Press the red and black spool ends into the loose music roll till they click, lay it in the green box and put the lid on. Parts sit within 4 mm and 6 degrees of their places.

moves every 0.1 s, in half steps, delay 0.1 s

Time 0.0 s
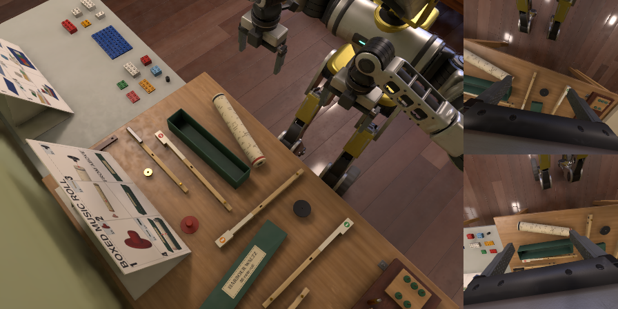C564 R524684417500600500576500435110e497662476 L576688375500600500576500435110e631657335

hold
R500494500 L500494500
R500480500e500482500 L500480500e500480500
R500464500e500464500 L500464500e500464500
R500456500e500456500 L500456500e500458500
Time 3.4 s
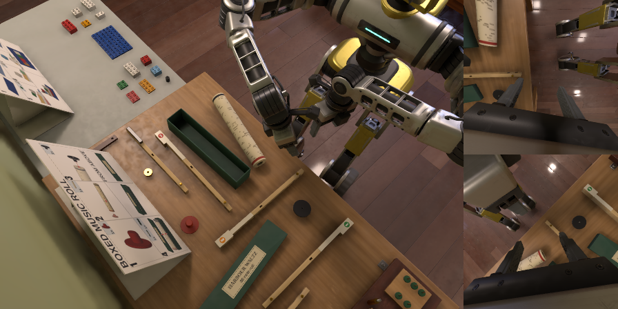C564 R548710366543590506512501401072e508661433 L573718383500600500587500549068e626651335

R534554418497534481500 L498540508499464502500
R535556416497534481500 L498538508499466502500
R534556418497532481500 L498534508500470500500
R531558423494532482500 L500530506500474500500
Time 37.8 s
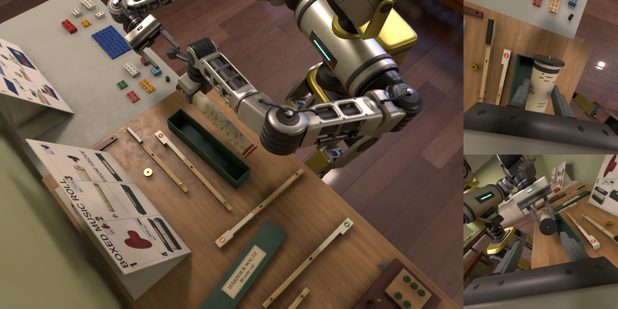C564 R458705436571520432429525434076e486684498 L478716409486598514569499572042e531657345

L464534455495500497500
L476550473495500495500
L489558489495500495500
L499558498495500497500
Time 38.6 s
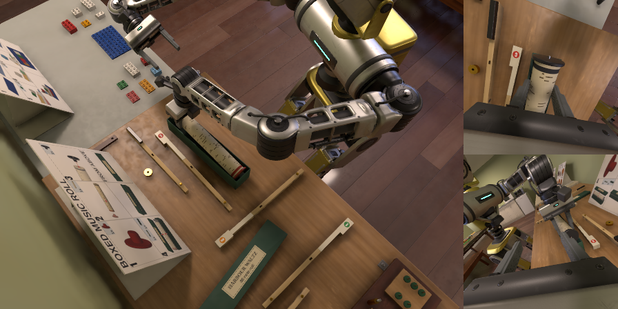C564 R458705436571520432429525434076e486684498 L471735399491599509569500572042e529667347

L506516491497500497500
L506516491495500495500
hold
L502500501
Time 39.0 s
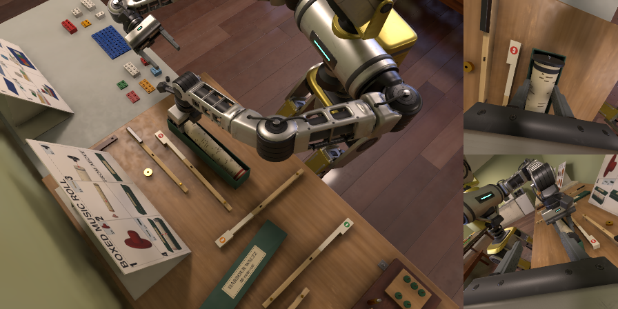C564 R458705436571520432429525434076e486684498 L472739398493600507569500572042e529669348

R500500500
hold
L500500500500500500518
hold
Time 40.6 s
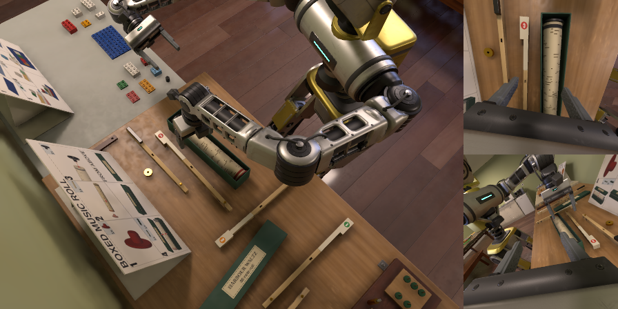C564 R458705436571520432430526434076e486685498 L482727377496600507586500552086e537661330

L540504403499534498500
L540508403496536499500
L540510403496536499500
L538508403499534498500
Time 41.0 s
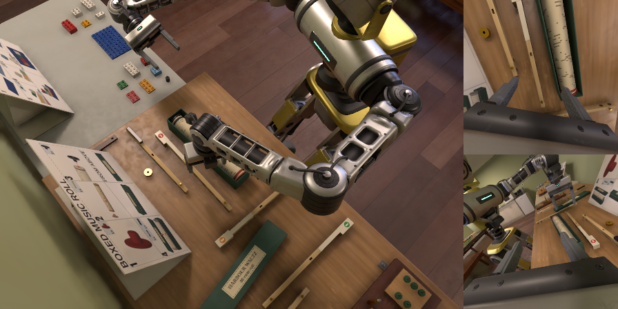C564 R458705436571520432429525434076e486685498 L490728355498600506596501527086e550662314

L539508401499534498500e557500457
L537508398496534499500
L538508396496536499500
L539508399498536499500
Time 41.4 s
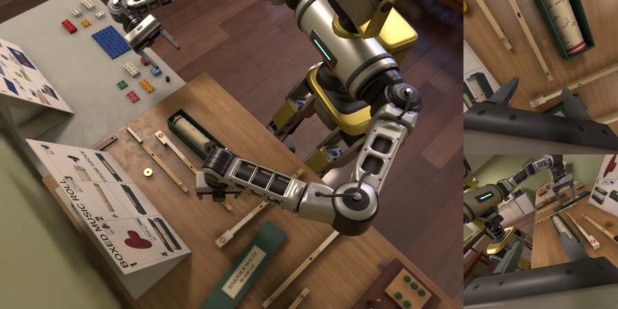C564 R458705436571520432429525434076e486684498 L499730333500600504600500500086e563662304

L541506401498534501500
L541506401498534501500
L539506399496536499500
L535506400496536499500
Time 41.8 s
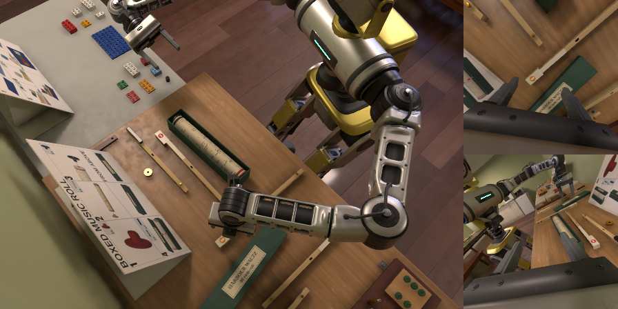C564 R458705436571520432429525434076e486684498 L508731310500600503596500474086e576664298

L533512405498536501500
L530530425498534501500
L522546450498532501500
L511548474498526499500
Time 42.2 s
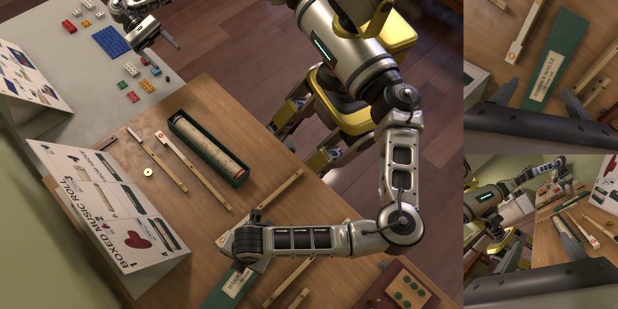C564 R458705436571520432429525434076e486684498 L515736291500600501586500449086e585667296

L505540491498518499500e496506501
L502528499498510501500
L500516500499506502500
L500512500500504500500
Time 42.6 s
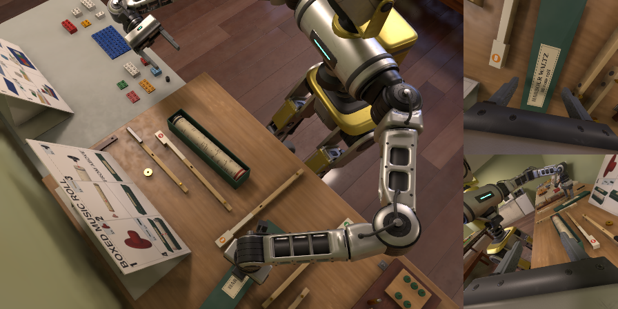C564 R458705436571520432429525434076e486684498 L516744289500600500579500439086e585669296

L500508500
hold
hold
hold
L500508500
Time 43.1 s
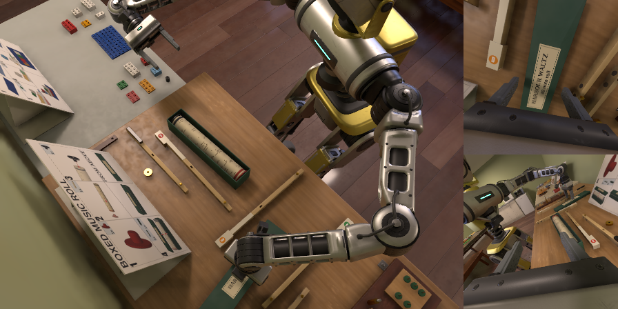C564 R458705436571520432429525434076e486684498 L516746289500600500578500438086e585669296

L502518501
L502528501
L500534500
L498530499
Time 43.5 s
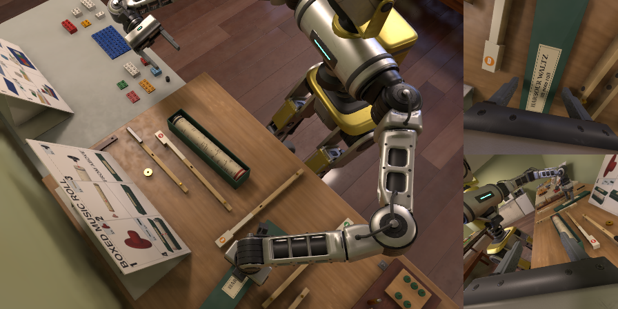C564 R458705436571520432429525434076e486684498 L516749289500600500578500438086e584671296

L499520498
hold
L500502500
hold
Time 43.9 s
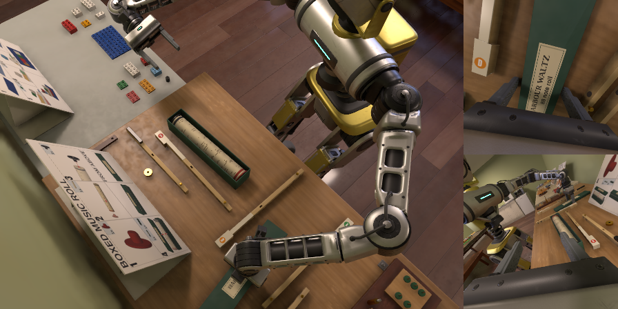C564 R458705436571520432429525434076e486684498 L516754289500600500578500438086e583673296

hold
L500500500500500500460
L500500500500500500460
L500500500500500500460
L500500500500500500490
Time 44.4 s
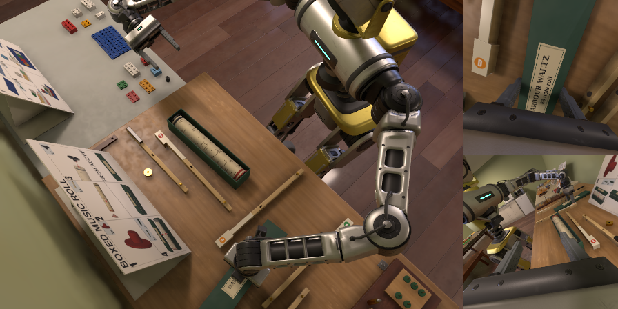C564 R458705436571520432429525434076e486684498 L516754289500600500578500438071e583673296

L500492500500500500490
L500476500500500500490
L499454502500498500500
L498434506500496500500
L490422520500490500500
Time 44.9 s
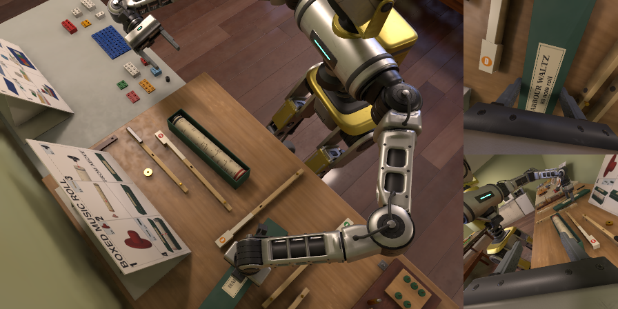C564 R458705436571520432429525434076e486684498 L516749289500600500579500438071e584671296

L479422540500480500500
L471440554501472498500
L465466563501466498500e466480510
L464486567500464500500e460486512
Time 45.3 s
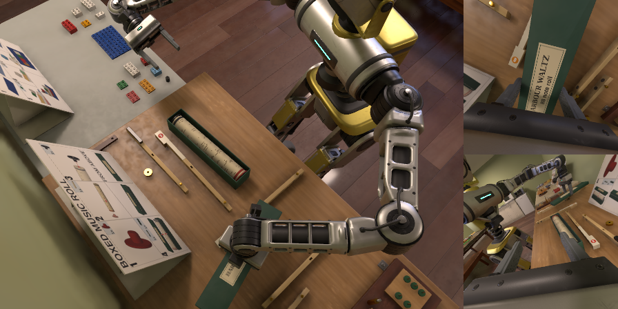C564 R458705436571520432429525434076e486684498 L512733297500600500587500450071e583665296

L465496569500464500500e461494513
L467500570502464501500e459498514
L467500570502464501500e456496517
L464502571500462500500
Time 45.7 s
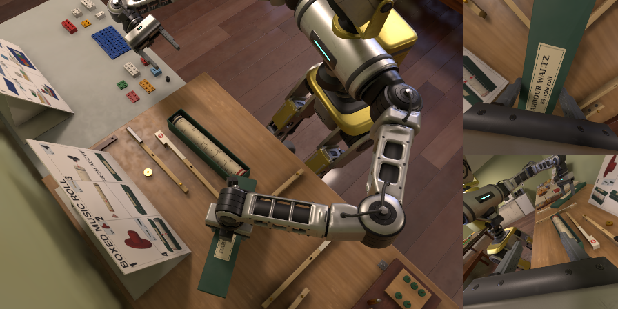C564 R458705436571520432429525434076e486684498 L504731312500600500597500476071e574663299

L463498571499462502500
L463498571499464502500
L465500569500464500500
L464500567500464500500
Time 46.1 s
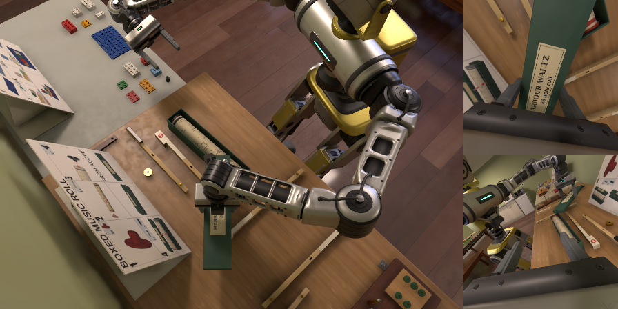C564 R458705436571520432429525434076e486685498 L496731328500600500600500504071e563663304

L463500569502464501500
L463500571502464501500
L463498571500462500500
L463496571500462500500
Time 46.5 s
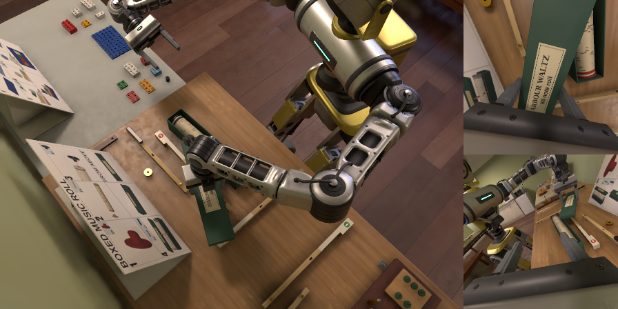C564 R458705436571520432429525434076e486685498 L488731344500600500595499532071e552663312

L461498568499464502500
L464500565499466502500
L469500562500468500500
L476498552500472500500e470494544
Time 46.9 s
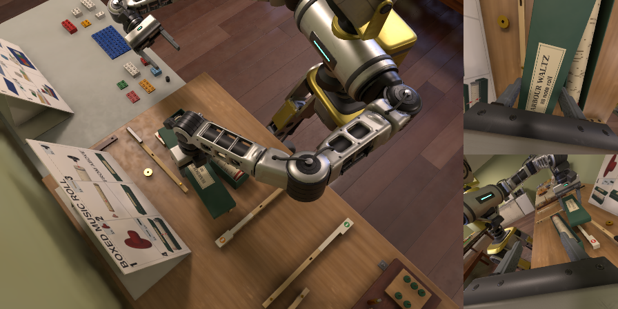C564 R458705436571520432429525434076e486685498 L480731359500600500582500557071e541664323

L482498537499480502500
L488500522499488502500
L493500512500492500500
L495500509
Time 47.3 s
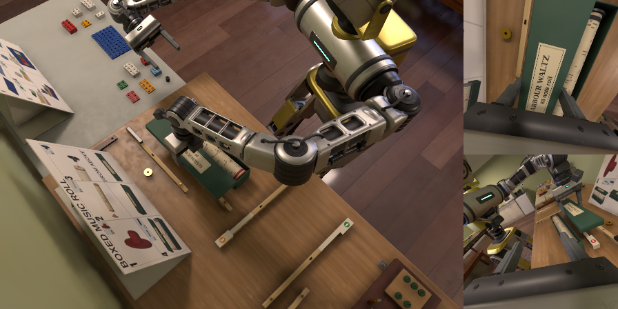C564 R458705436571520432430525434076e486685498 L476730368500600500571500570071e536663331

L497500505500498500500
hold
hold
L507502512498500501500
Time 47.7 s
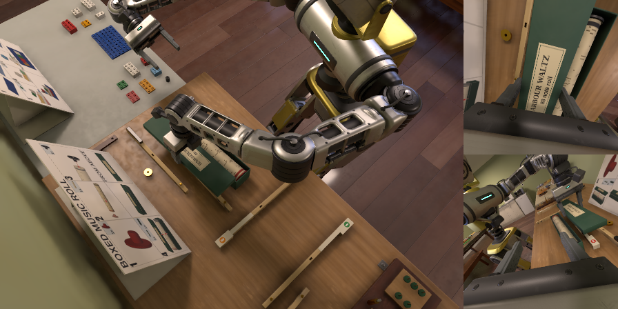C564 R458705436571520432429525434076e486685498 L475730369500600500570500572071e536663332

L519504524495500503500
L531506537492500506500
L539506548490498508500
L544508551488500507500
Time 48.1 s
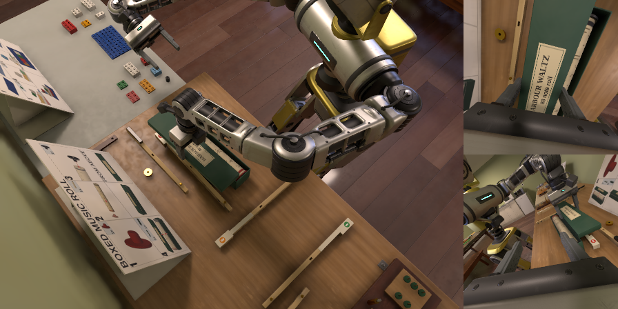C564 R458705436571520432429525434076e486685498 L479731374498600496570504572071e536662332

L543508549490500508500
L529510532493500504500
L516516519496500501500
L506522508
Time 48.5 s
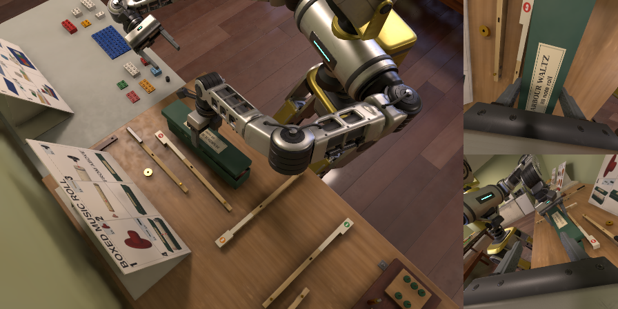C564 R458705436571520432429525434076e486685498 L487733384492599488569514571071e534660335

L502524501
L499518496
L500510494
L500504492
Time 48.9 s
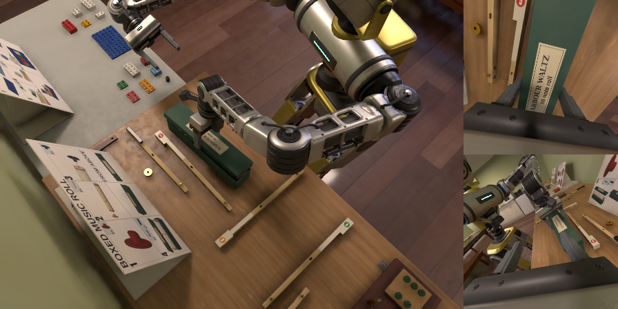C564 R458705436571520432429525434076e486685498 L488738384492599488569514571071e534662336

L501502490
L500504492505500497500
L499506496510500494500
L499508498512498493500
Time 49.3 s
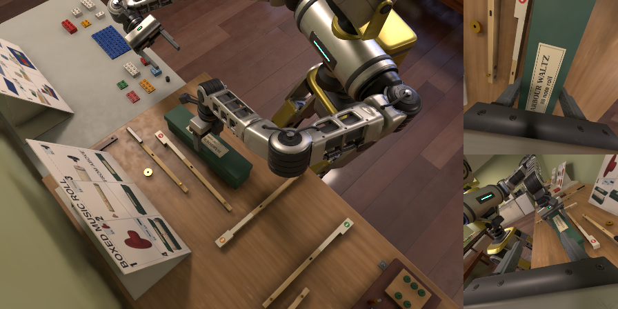C564 R458705436571520432429525434076e486685498 L488739383493599489569513571071e535663334

L498510499512500493500
L498510499510500494500
L498508501507500496500
L498510501505500497500
